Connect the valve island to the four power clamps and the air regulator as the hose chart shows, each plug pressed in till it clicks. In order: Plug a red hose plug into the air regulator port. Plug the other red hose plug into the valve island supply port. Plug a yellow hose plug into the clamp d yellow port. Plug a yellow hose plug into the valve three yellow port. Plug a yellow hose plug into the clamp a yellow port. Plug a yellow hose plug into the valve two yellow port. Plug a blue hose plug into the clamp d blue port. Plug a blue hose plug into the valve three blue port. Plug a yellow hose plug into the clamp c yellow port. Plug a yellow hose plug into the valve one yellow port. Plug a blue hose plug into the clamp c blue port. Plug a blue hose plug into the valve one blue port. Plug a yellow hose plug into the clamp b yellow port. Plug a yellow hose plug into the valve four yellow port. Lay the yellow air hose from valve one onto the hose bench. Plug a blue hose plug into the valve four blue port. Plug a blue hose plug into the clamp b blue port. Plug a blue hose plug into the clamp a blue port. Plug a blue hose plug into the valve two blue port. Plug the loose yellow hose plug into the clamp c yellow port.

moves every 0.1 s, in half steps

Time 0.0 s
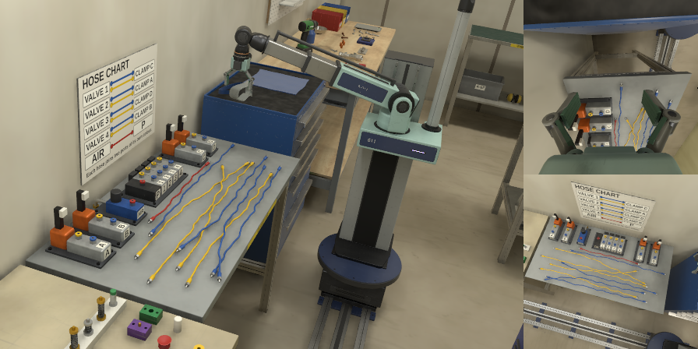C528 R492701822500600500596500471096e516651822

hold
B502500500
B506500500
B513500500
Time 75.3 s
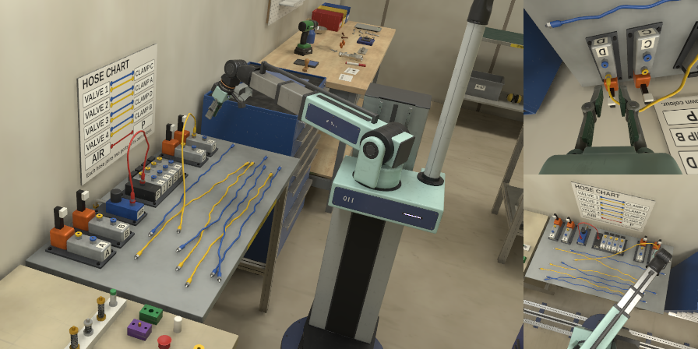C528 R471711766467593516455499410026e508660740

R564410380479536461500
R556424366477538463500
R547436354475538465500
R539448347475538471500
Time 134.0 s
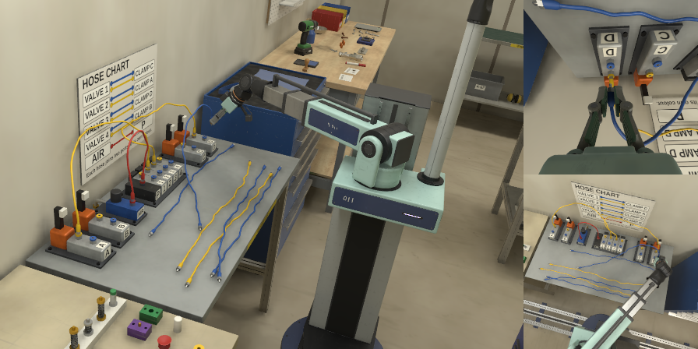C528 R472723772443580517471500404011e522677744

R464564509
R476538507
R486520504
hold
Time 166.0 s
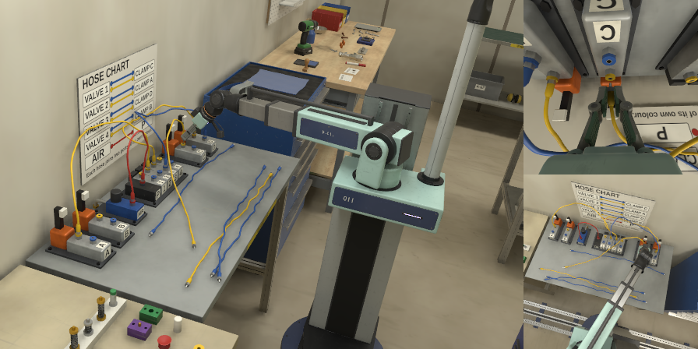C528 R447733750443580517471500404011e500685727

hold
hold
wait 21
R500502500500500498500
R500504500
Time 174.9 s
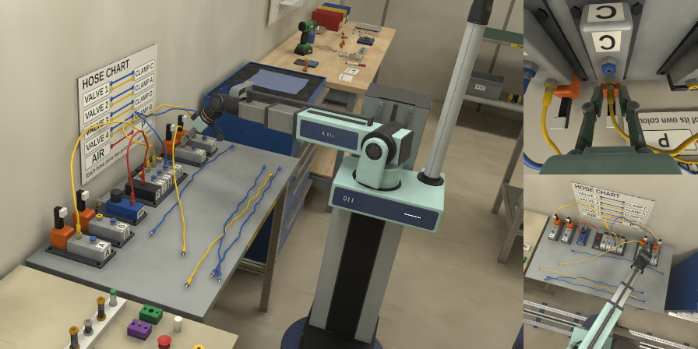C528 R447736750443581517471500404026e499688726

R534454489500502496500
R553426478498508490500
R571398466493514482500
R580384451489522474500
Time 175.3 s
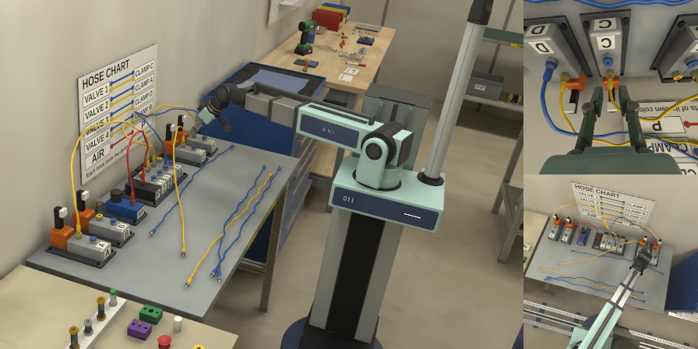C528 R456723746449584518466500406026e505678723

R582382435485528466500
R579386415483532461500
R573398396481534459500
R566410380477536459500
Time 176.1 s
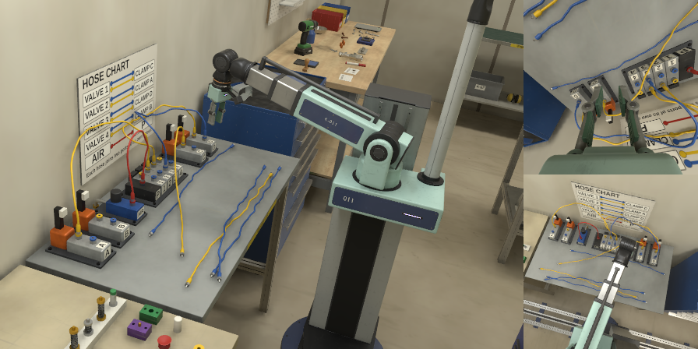C528 R477695708494600505433500426026e503645698

R530482333471536471500
R524494333473534475500
R520504331471534477500
R518512331469534479500
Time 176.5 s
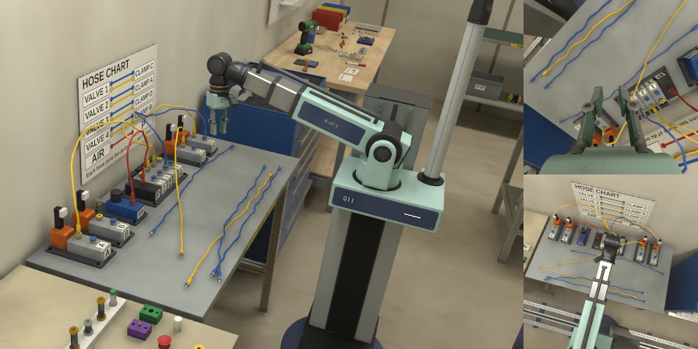C528 R481694681508599490420500440026e500643682

R516522331465536477500
R514532333461536477500
R513540339457536477500
R513548349453536478500
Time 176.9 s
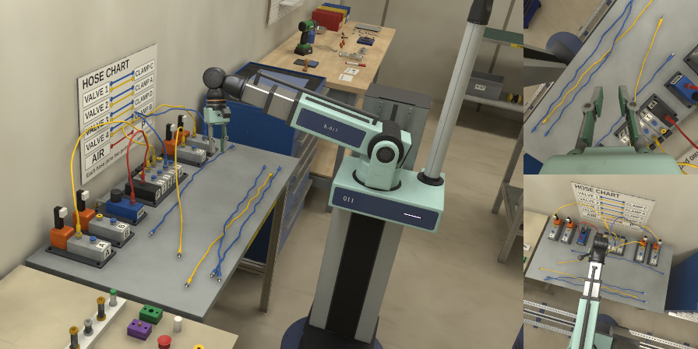C528 R484699654515593467409500458026e499649669

R512552366449534480500
R512560380447532482500
R514568391445530484500
R517582401446530488500
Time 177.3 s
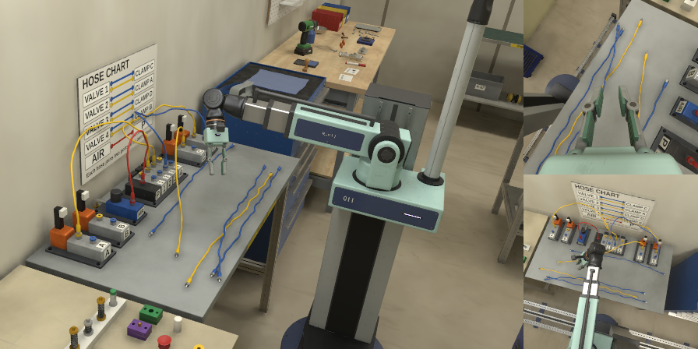C528 R486709634516578439403500475026e501664665

R517602409450532490500
R517618421456530493500
R514624439468524495500
R511616460478518497500
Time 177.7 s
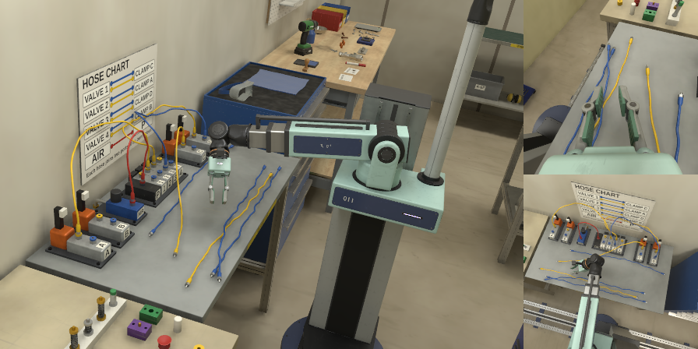C528 R489728622508561421401500490026e508687663

R505596478488510498500
R504572490494506500500
R500544496
R500524498
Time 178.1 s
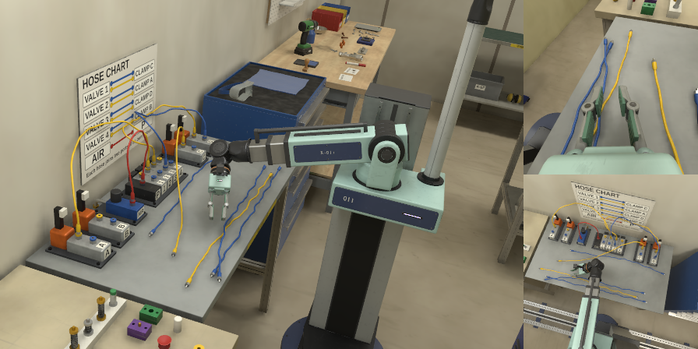C528 R490740620506557418400500493026e510700663

hold
R500504500
hold
hold
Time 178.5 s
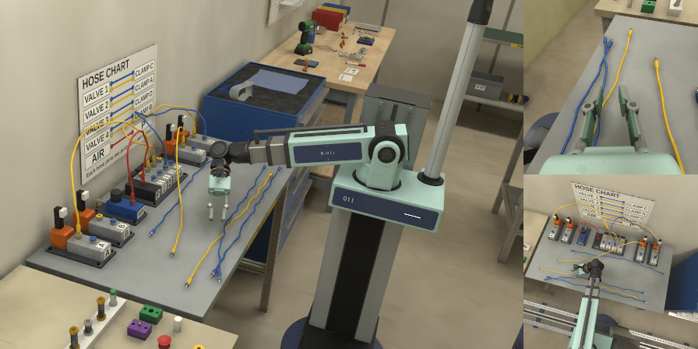C528 R489740620506557418400500493026e510701662

hold
hold
hold
hold
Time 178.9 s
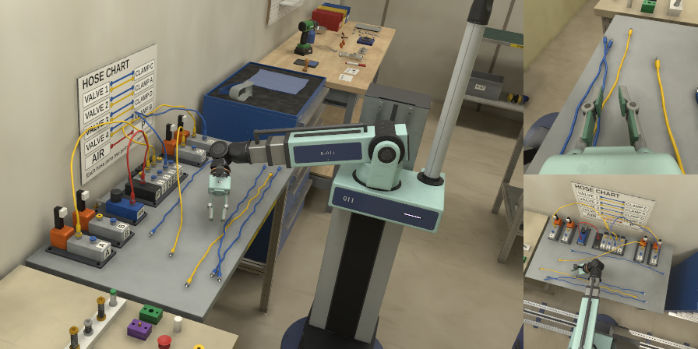C528 R489740620506557418400500493026e510701662

hold
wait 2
R494502494
R483502485500502500500
R463504467500506500500
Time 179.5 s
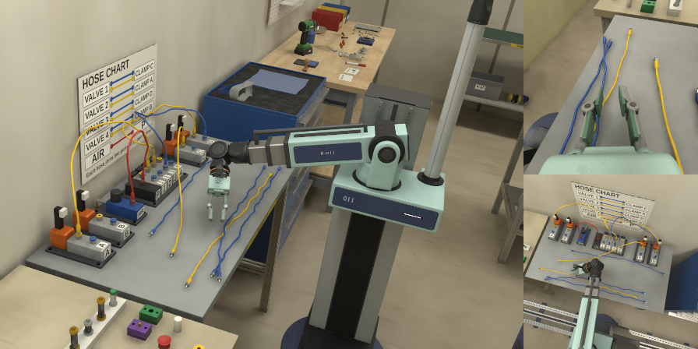C528 R489741619505557418400500493026e509701662

R442506450500510500500
R428510436500512500500
R422512429500514500500
R419516427500514500500
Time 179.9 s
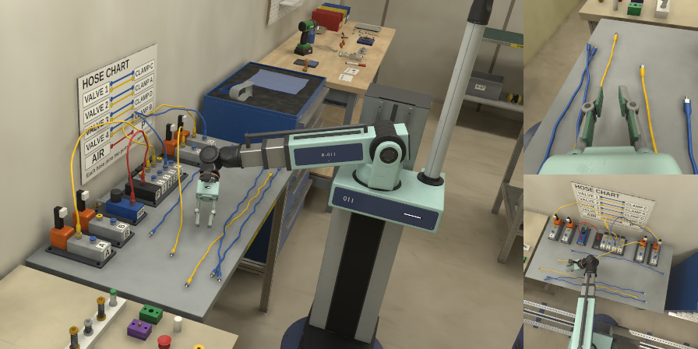C528 R478742609501558418400500499026e502703654

R419518425500514500500
R423524427500514500500
R428528428498512500500
R442536438498510500500
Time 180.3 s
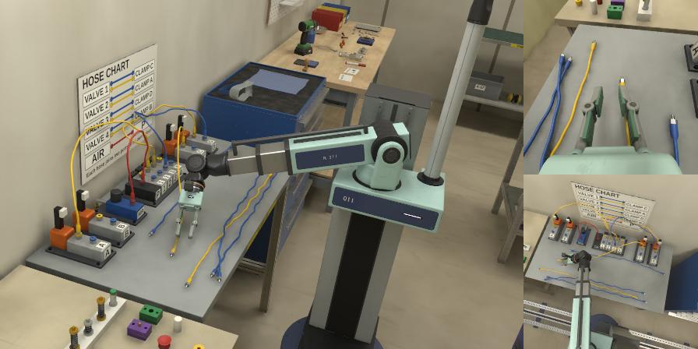C528 R465746597495558418400501507026e492706644

R454542450500508500500
R473544467500506502500
R485538482
R494526494
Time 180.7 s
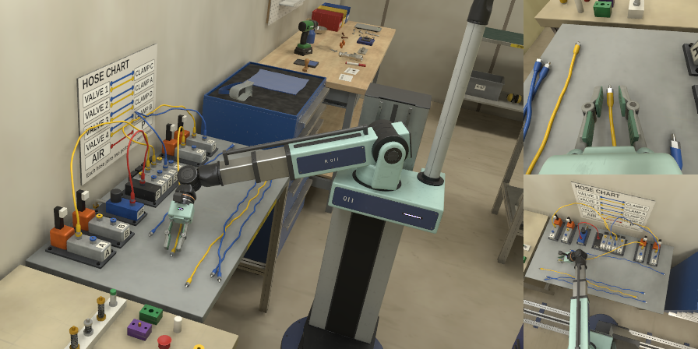C528 R459753590492557419401500510026e488713638

R498514498
hold
hold
hold
R504500502
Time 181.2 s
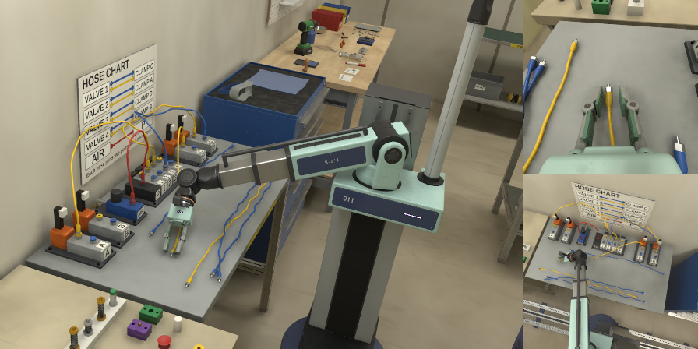C528 R459754590491557418401500511026e488714638

R506496506500498500500
R506496506500496500500
R504494506
hold
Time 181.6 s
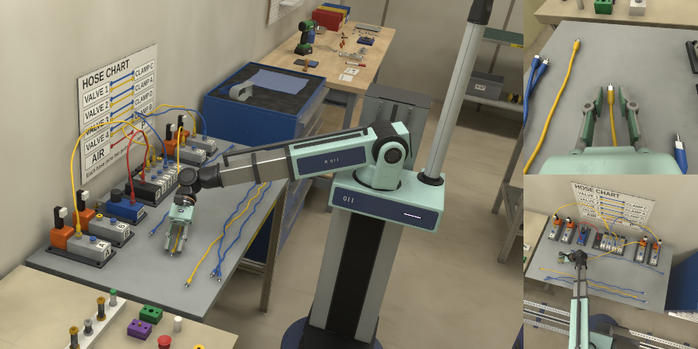C528 R460754591492557418400500509026e488714639

R502498502
hold
hold
R500502498
R500504498
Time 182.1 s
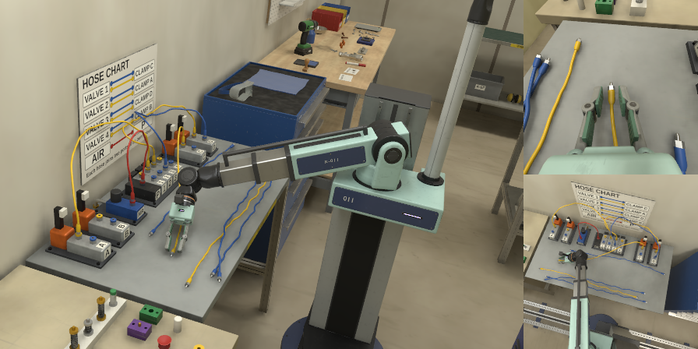C528 R460754591493557418400500509026e488713639

R500506496
R500504498
hold
hold
R500500500500500500474
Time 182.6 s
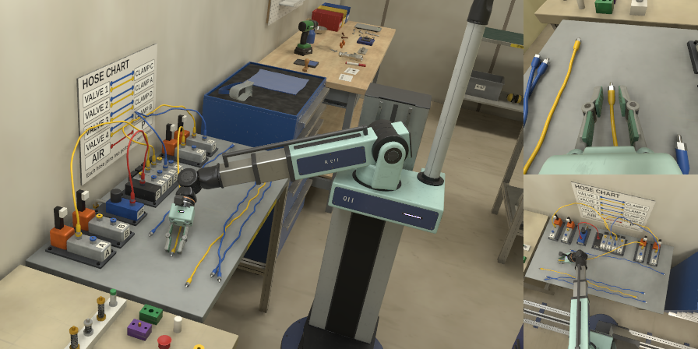C528 R460754591493557418400500509026e488714638

hold
hold
hold
hold
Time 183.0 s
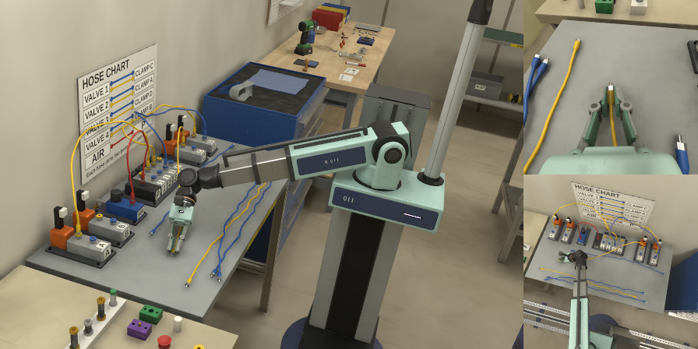C528 R460754590493557418400500509011e488714638

hold
R500498500
R500492504
R500482508502498500500
R497452518508494498500
R493418526512490498500
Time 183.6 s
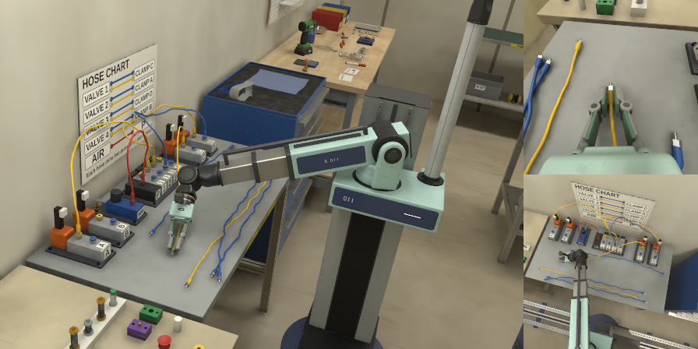C528 R460751592494558419400500508011e487711639

R487384534520484499500
R483362541524478501500
R479350543530474501500
R475346545534470501500
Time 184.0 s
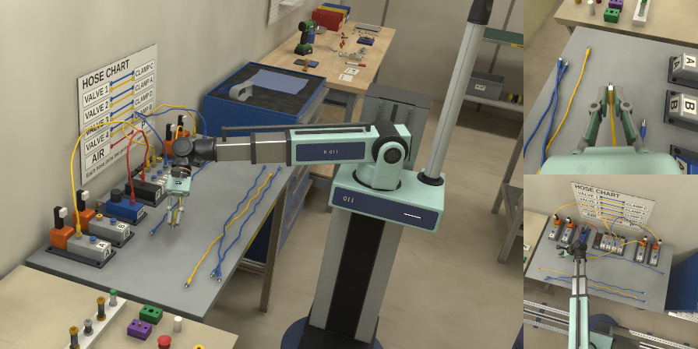C528 R457730598502568427400500497011e481689641

R474348547538466503500
R470350551542464505500
R466358557544462509500
R462368563544460511500
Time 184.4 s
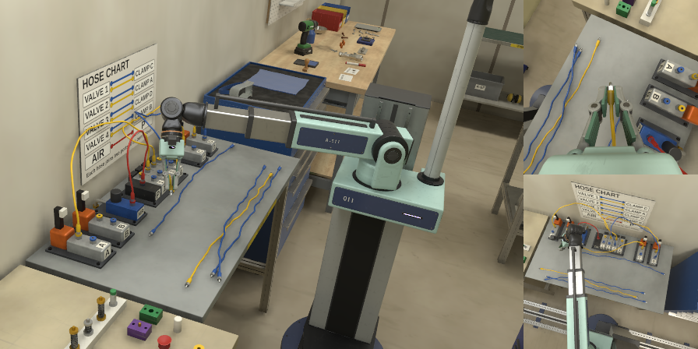C528 R453706606512583446403500477011e471660638

R460382571545460515500
R459396577543460517500
R459408581543460519500
R457420585543460521500
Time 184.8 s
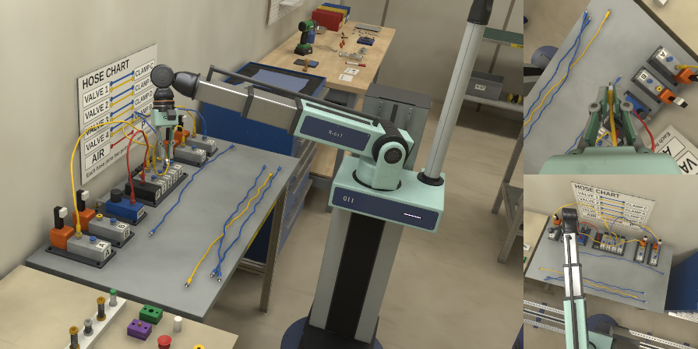C528 R446687619513595471410499456011e463639637

R457430589541458525500
R455438594541458527500
R453446598539458529500
R451452602537460531500
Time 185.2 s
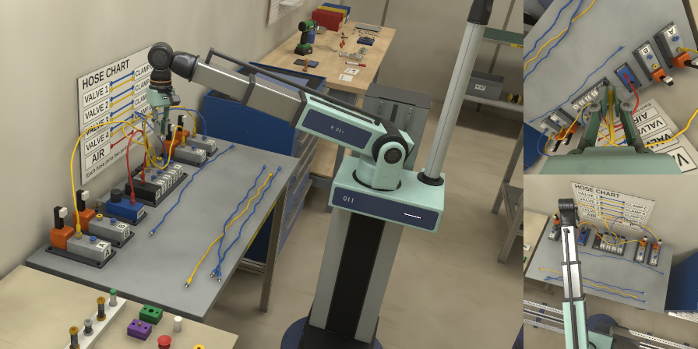C528 R439676634503600496423500436011e461626638

R450462606535460533500
R450468608533460535500
R448478610531460537500
R446490612529460539500
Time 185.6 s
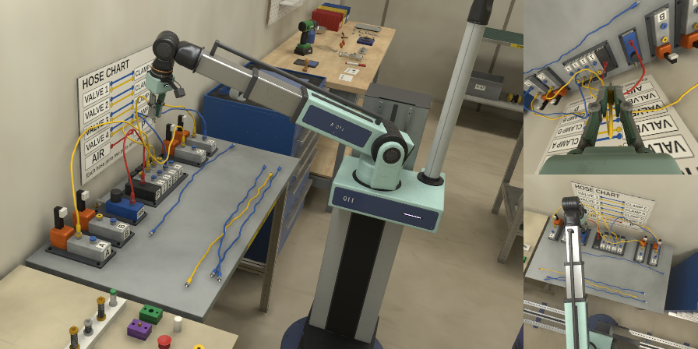C528 R431670652483598513439500420011e464622645

R448510614525460541500
R456532612523460541500
R479570597519462539500
R507604576517468535500
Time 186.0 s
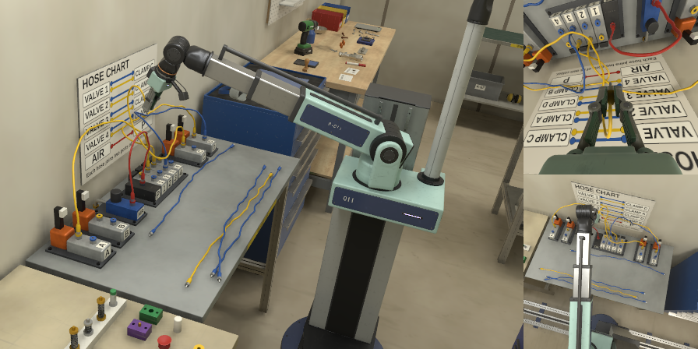C528 R423674670459589518459500409011e471630658

R536632545511476528500
R553646520507484520500
R558654502504490512500
R550658492502494508500
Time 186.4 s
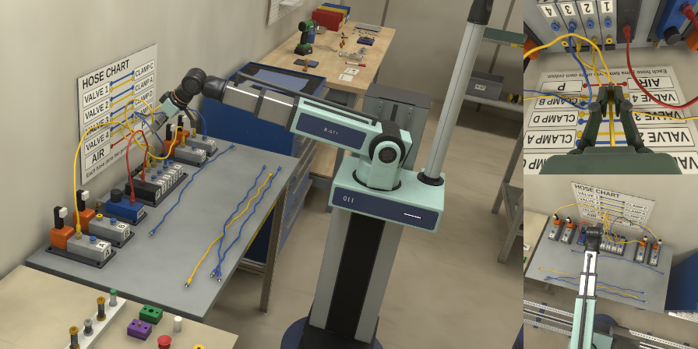C528 R430697676445582518470500405011e486654663

R526656495
R496652502
R460630511
R439604518
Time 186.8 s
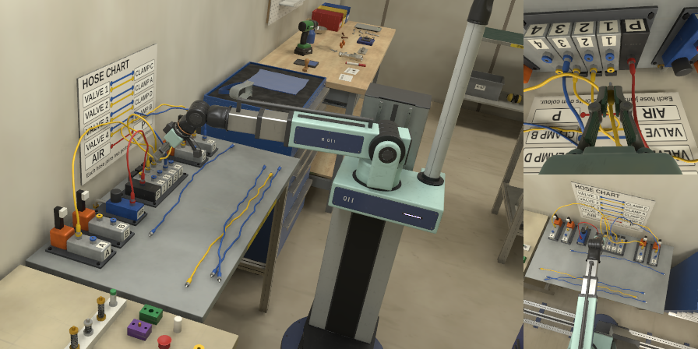C528 R431722676443580517471500404011e488676663

R433570520
R441544518
R460522513
R478510507
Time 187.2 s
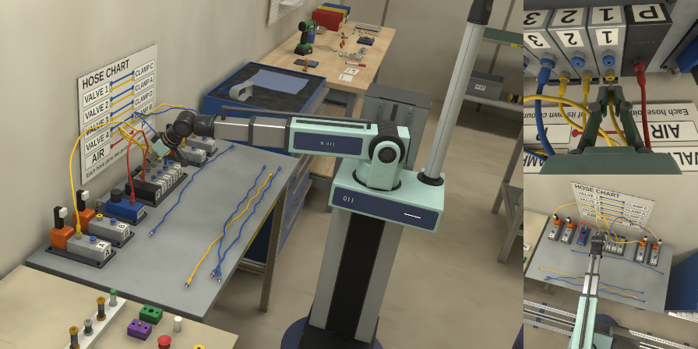C528 R421732679443581517471500404011e478684665

hold
R496500500
hold
hold
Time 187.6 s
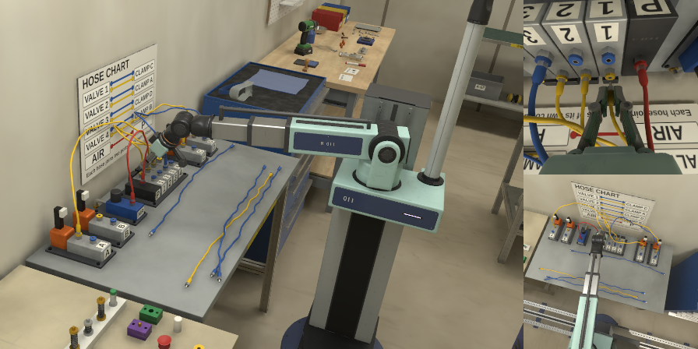C528 R420732679443581517471500404011e477684666

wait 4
R500502502
R500506502
R500512502
R500516502
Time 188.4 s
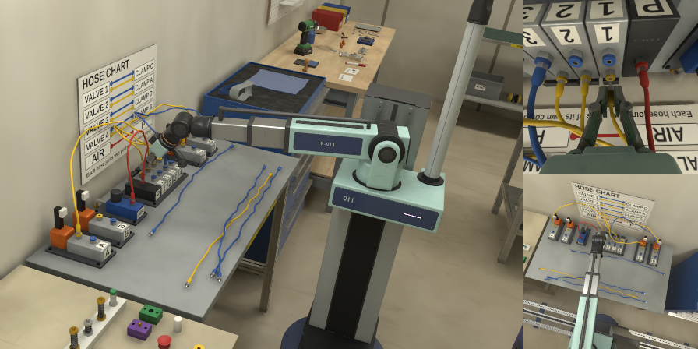C528 R420733679443581517471500404011e477685666

R500520502
R500520502
R500518500
R502516500
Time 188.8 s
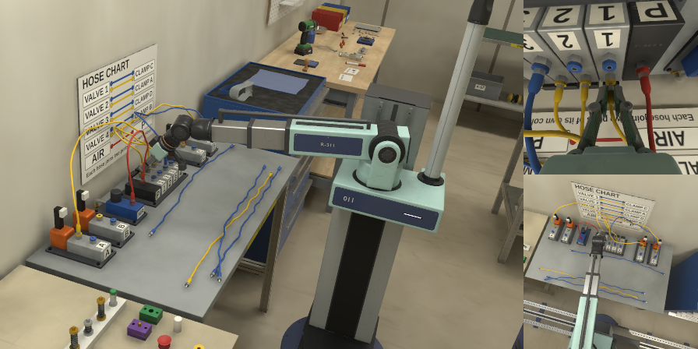C528 R420735679443580517471500404011e477687666

hold
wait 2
R500512500
R500514500498500494500
R500522502
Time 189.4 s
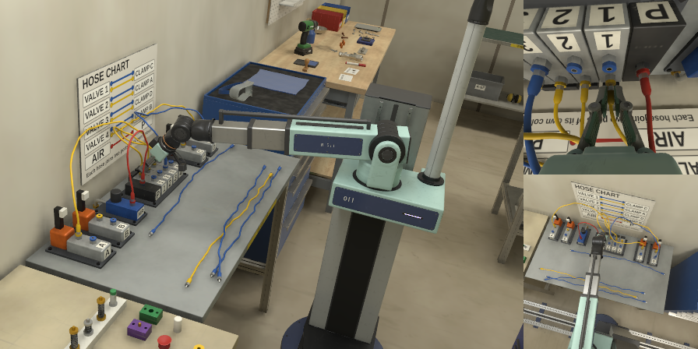C528 R420736679442580517471500404011e477688666

R500528502
R500530500
R500526500500500494500
hold
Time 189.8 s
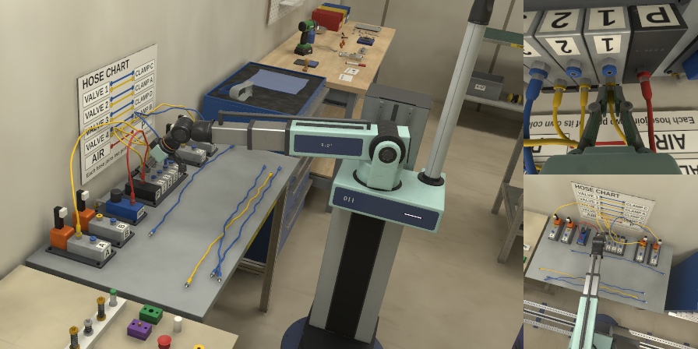C528 R420737679442580517471500404011e477689666

hold
R500514502
R500508500498500496500
R500502500
R500498500500500498500
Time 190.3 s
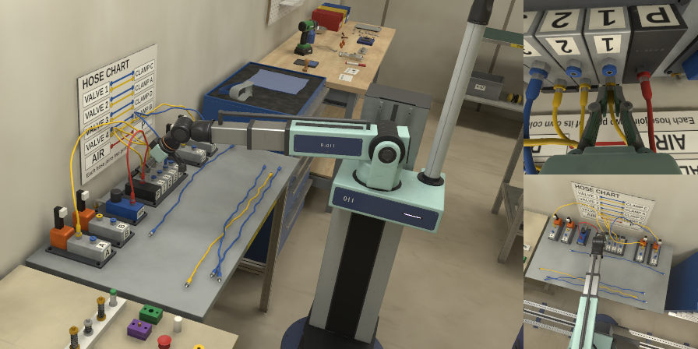C528 R420737679443580517471500404011e477689666

hold
hold
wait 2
R500498500500500500515
hold
